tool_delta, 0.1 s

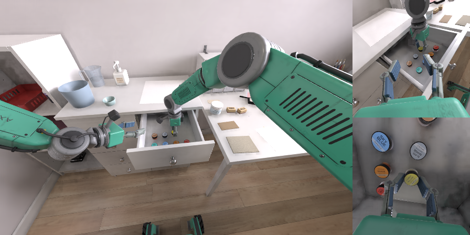R -8 527 454, 0 100 0, -12 0 99, 33. L -163 360 333, 54 47 70, 79 0 -61, 55. Base. Camera 569, 0 67 74, 100 0 0

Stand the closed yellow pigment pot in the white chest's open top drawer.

R500500506500500500467 L500500500 B500500500
